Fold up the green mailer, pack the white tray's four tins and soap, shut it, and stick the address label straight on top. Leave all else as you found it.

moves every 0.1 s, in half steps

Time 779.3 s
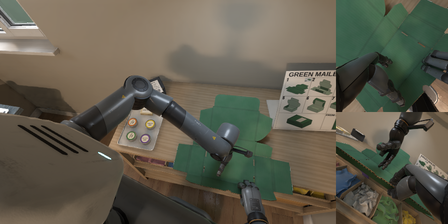C556 R549715289497589546514455588000t517540623i524555623m506556623r487554619e528639173 L531706311470577444464436432096t516513622i529394623m506393625r487460567e460609345

L500528500
L500514500
Lm500496499
L498506496498500501500m500495499
Lm500494499
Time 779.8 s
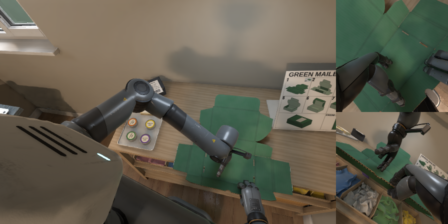C556 R549715289497589546514455588000t517540623i524555623m506556623r487554619e528639173 L532709311471578445463437431096t516513622i529395624m506396625r487460567e460611344

Rt503517493i500494498m500497499r500497499 Lm500494499
Rt502507498i501506502m500503501r500497498 Li500498499m500493499
Rt501487503i503526505m500519504r501487486 Lm500492499
Rt498466503i504536503m500534504r501484470
Rt498458501i503533500m500544500r500487457 Lm500491499
Rt500466497i502521498r500495462
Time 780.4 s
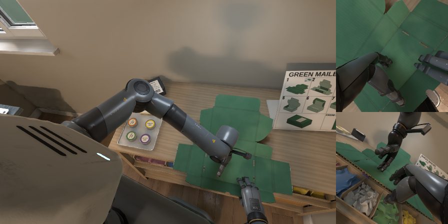C556 R549715289497589545513455589064t516509626i527590627m506589628r488538588e528639173 L532709311471578445463437431096t516513622i529394623m506396625r487460567e460611344

Rt501477495i502515496m500518497 Lm500490498
Rt502484495i501510497r500501492 Lm500490498
Rt501494498r500500497 Lm500489498
Rt500499500
Rt499507502i500499500m500499500 Lm500488498
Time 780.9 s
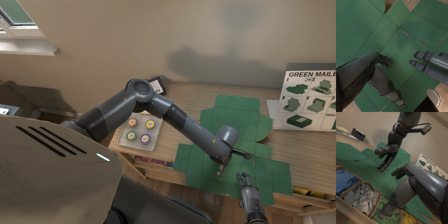C556 R549715289497589545514456589096t517485621i529606623m506607625r487540567e528639173 L532709311470578445464437431096t516513622i529394623m506395625r487460567e460611344

R503504494t499515503i499494502m500493500 L496510497i500499499
R505508484497500499500t500518502i499489501m500488500 L496514497i500500499
R506510478495500498500t500514501i499486501m500488500 L495514496i500501500m500487497
R506510478t500510500i499490500m500488500 L495514496i499505502m500486497
R505508484497498499500t500510500i499490500m500488500 Li499508503m500485497
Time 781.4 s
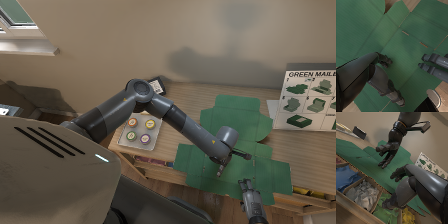C556 R550717285498590543513458590070t517506624i528591625m506593625r487540567e528637171 L532710311471579446463438430096t516513622i529394623m506396625r487460567e460611344

Rt500513500i499490500m500488500 Li499509503
R505484509496500502500t500513500i499490500m500488500 Li500501501m500484497
R507458521494502501500i499490500m500488500 Li501494499m500483497
R511448533492500502500t500501500i499490500m500495500 Li501493498
R512452543490500503500t500497500i499494500m500495500 Lm500482497
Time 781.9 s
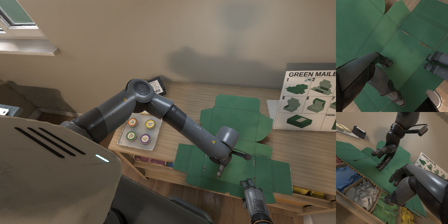C556 R551710287497592539513462591041t517518624i526575625m506575625r487540567e532635170 L532710311471579446463438430096t516513622i529396624m506396624r487460567e460611344

R516464555490500503500t500503499i500499499m500498499 Lm500482496
R519478565490500503500t501515497i500497498m500495498r500501498 Lm500481496
R518494567490500503500t502527495i499492498m500492497r500500497
R516510567492502502500t503530493i499490498m500490497r500500497
R515524560492500502500t503522494i500494499m500494498r500500497 Lm500482497
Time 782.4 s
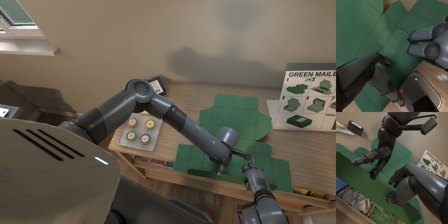C556 R555706301496595530514471595021t516528622i525566623m506566622r487540564e543643180 L532709311471579446463439430096t516513622i529394623m506394624r487460567e460611344

R512530551492500502500t501493502i501506502m500506503r500500503
R509534538492500502500t500485503
R509542529493500504500t500483504r500500503 Lm500482496
R507550517t500486503
R507544508496500502500t501488503m500501500 Lm500485496
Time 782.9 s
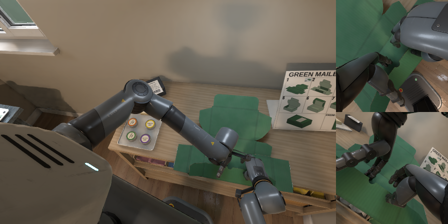C556 R556709310495597525514476596032t516523623i526572625m506571625r487540567e549648190 L531709310471580447463439430096t516513622i529394623m506391625r487460567e460611344

hold
R505548502t501490502 Lm500486496
Lm500486496
R504536491504500503500t502491502 L497522499496500502500
R501516481507500501500 L495524496505502497500m500487497
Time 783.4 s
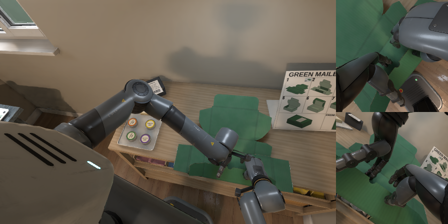C556 R556710309495597523514478597040t517516624i526572625m506572625r487540567e549648190 L531709311472581448462441429096t516513622i529394623m506392624r487460567e460611344

R498492476511500499500t501498501 L493522490511502494500
R494474472512500498500t500502500 L491522487510502493500
R495478478511500499500t499504500 L489522488510502493500m500483496e499504498
Rt499506499 L489522488511502492500
Rt499507499 L494522494506502494500m500484497
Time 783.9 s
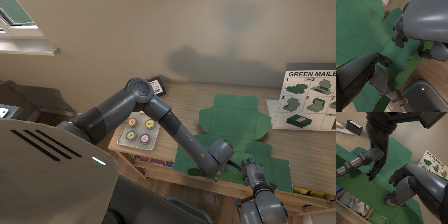C556 R555705304496595530514471595042t517514625i526572625m506572625r487540567e544644182 L530712309479591463456458421096t516513622i529394623m506391624r487460567e461610344

Rt500508499
Rt500508499 Lm500487497
Rt500508498 Lm500486497
Rt501509498 Lm500487497
R502502504t501508498
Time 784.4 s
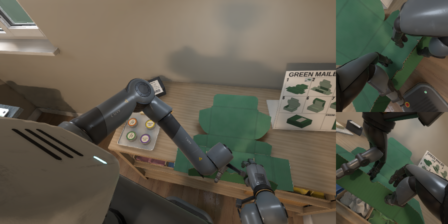C556 R555705304496595530514471595036t517520623i526572625m506572625r487540567e544644182 L530712309480592466456460420096t516513622i529394623m506391624r487460567e461610344

Rt501507499 Lm500488498
hold
Lm500488498
hold
Lt501494502
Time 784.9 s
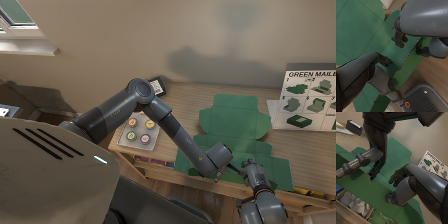C556 R555705304496595530514471595033t517522623i526572625m506572625r487540567e544644182 L530712309480592466456460420096t516513622i529394623m506391624r487460567e461610344

Lt502489502m500488498
Rt500504500
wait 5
Rt500503500
hold
hold
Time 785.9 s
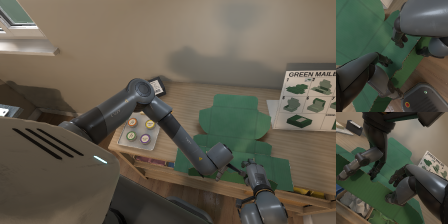C556 R555705304496595530514471595033t517522624i526572625m506572625r487540567e544644182 L530712309480592466456460420093t518502624i529394623m506392624r487460567e461610344

R501492472503496501500
R502480444506492499500t501503499
R511458453t500501499 Lm500488498
R524444480498498501500t500498500
R547472527486504508500 Lt500501499
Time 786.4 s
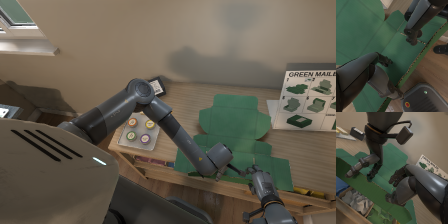C556 R557696295495594532510468594031t517524623i526572625m506572625r487540567e549631173 L530712309480592466456461420093t518502624i529394623m506391624r487460567e461610344

R569510565473508513500t500497501 Lt499503499
R580528575467510515500t500498500 Lt499504499
R578534569467512515500 Lt500501500
R575532562466512514500e571508602 Lt500498501
R573528558466512514500 Lt501494502
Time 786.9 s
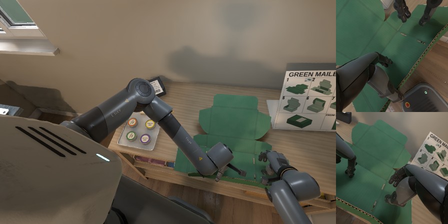C556 R575703311484599505522499598034t517522623i526572625m506572625r487540567e574633199 L530712309480592466456461419096t518505623i529394623m506392624r487460567e461610344

R573520558466512514500 Lt501491502
R573514556466512514500 Lt501489502
R571508555466512514500 Lt501490501
R568502554466510514500
R565498556465510512500
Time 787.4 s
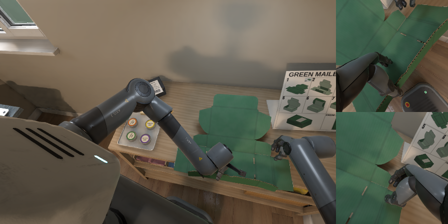C556 R594706324471592475530533589034t517521623i526572625m506572625r487540567e583634229 L530712309480592466456460420086t519495625i529394623m506391624r487460567e461610344

R556502554467512511500
R535532543475510509500
R506560528482506505500
R470550521489502501500
R448520512499502498500
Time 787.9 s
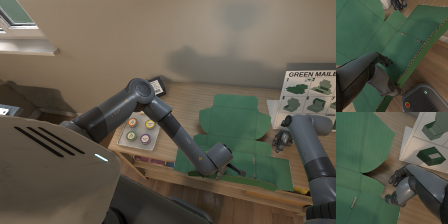C556 R598713334462583459533554578034t517521623i526572625m506572625r487540567e578635255 L530712309481592466455461420085t519494625i529394623m506392624r487460567e461610344

R454496491505504497500
R474480469512508496500
R480468454516512496500
R474464448519514497500 Lt498514497
R459466454518516495500 Lt498518496
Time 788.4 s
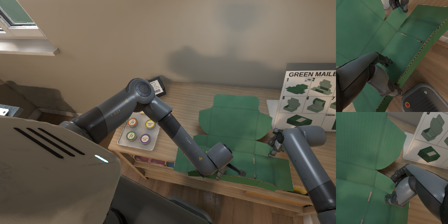C556 R588707326462588472541543580035t517521623i526573625m506572625r487540567e582636233 L530712309480592466456460420088t519497624i529394623m506392624r487460567e461610344

R445474466516514496500 Lt498517496
R433490482519510497500i500498499 Lt499508498
R428504494525506496500 Lt500498501
R430522506530502497500 Lt501491503
R441536514532500496500 Lt502485503
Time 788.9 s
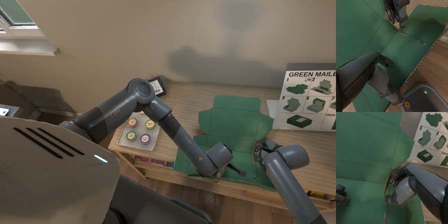C556 R570705321465594495550523584034t517522623i526572624m506572625r487540567e576640214 L530712309480592466456460420096t517511622i529394623m506391624r487460567e461610344

R456544519532498496500 Lt502484503
R475540516530498497500 Lt502485502
R510496497520500498500e493494470 Lt502486501
R539446479504500500500i500501501e533454468 Lt501491500
R545416482492500502500e552436483 Lt500499500
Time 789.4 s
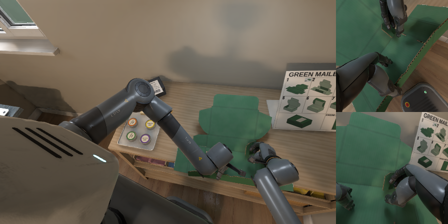C556 R568705322468594514550504587034t517522623i526571624m506572625r487540567e571641206 L530712309480592465455460420083t519492624i529394623m506391624r487460567e461610344

R535414493486500503500e553438501
R519444501488500502500
R506482503 Lt498515498
Lt498516497
Lt498514497
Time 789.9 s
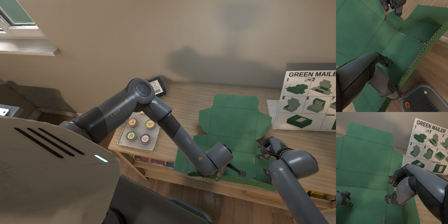C556 R572692321467594507550511586034t517522623i526572625m506572625r487540567e578633206 L530712309481592466455461420096t518505623i529394623m506392624r487460567e461610344

Lt499509497
Lt500499500
R505504504 Lt501493502
R507506505 Lt502487503
Lt502485503
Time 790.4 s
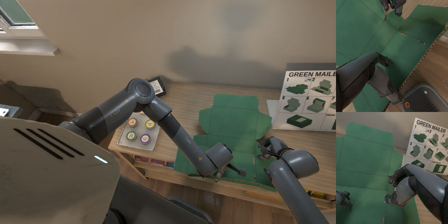C556 R572693321467594507550511586034t517522623i526572625m506572625r487540567e578633207 L530712309480592466455460420096t518507622i529394623m506391624r487460567e461610344

R505504504 Lt502485503
Lt501487502
Lt501492501
Lt500501499
hold
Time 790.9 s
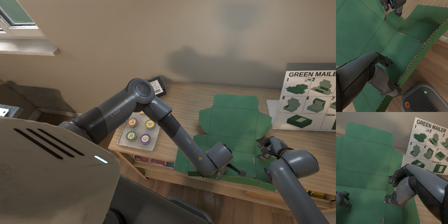C556 R572693321467594507550511586034t517522623i526572625m506572625r487540567e579633207 L530712309480592466455460420085t519494625i529394623m506391624r487460567e461610344

hold
Lt499511499
Lt498515498
Lt498515497
hold
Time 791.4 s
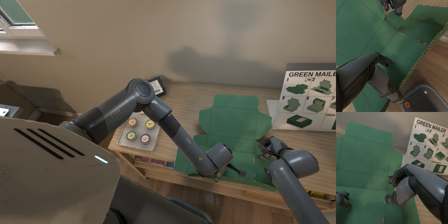C556 R572693321467594507550511586034t517522623i526572625m506572625r487540567e578633207 L530712309480592466456461420096t517511622i529394623m506391624r487460567e461610344

Lt500498500
Lt501491502
Lt502484503
R509504479497494504500 Lt502478503
R519506439496486509500 Lt503478502
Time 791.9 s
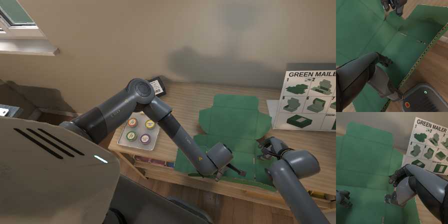C556 R573693319466594506548512587034t517522623i526572625m506572625r487540567e579631206 L530712309480592465455460420092t518501624i529394623m506391624r487460567e461610344

R527512415499480510500 Lt503481501
R530516409502480508500 Lt501493500
R528518410505480502500 Lt499508500
R524518410511482494500
R516534425511486492500 Lt498519498
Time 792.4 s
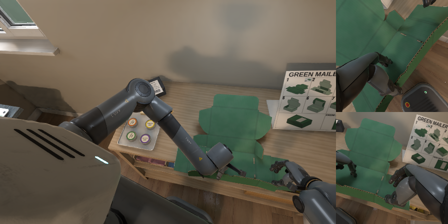C556 R579697294462593503531510595034t517522623i526572625m506572625r487540567e582607192 L530712309480592466456460420085t520494625i529394623m506392624r487460567e461610344

R507560451508490493500 Lt497520496
R509566488508492493500 Lt498517496
R517550527508494493500 Lt499508497
R516528555511494492500 Lt500496501
R508510569517492489500 Lt501490502
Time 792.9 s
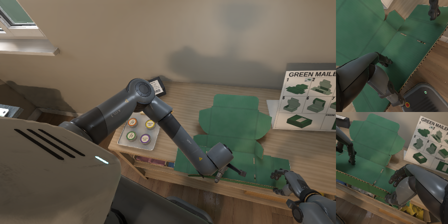C556 R582709294469594509524498597035t517521623i526572625m506572625r487540567e580615193 L530712309480592466456461420096t517513621i529394623m506392624r487460567e461610344

R493502570520492487500 Lt501487503
R472500565522492486500t500501500 Lt501487502
R456504553515490490500t500502500 Lt501489502
R449506539503484496500 Lt501491501
R449510528492478502500
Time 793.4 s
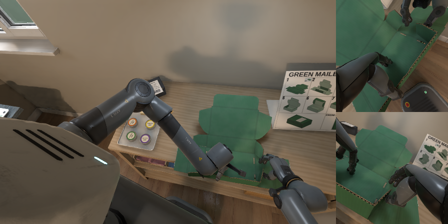C556 R574709309476595520512483598034t515521623i526572625m506572625r487540567e575630197 L530712309480592466455460420091t518499624i529394623m506390624r487460567e461610344

R454512520485476506500 Lt501496500
R461514512481476508500t502501501
R463514504479476507500t502501501 Lt501497500
R466514496476474506500t502501500
R468512492477474503500
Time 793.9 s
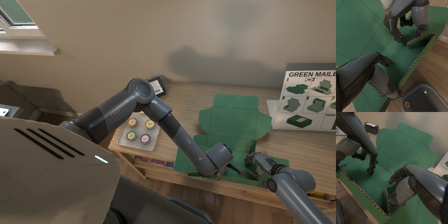C556 R562712310469595496489500599033t516523624i526572625m506572625r487540567e584625210 L530712309480592466455460420089t519498623i529394623m506391624r487460567e461610344

R472512490477474503500
R476514490477474503500
R499500503483480502500t501499500
R532478521
R549458528500502500500t501498500
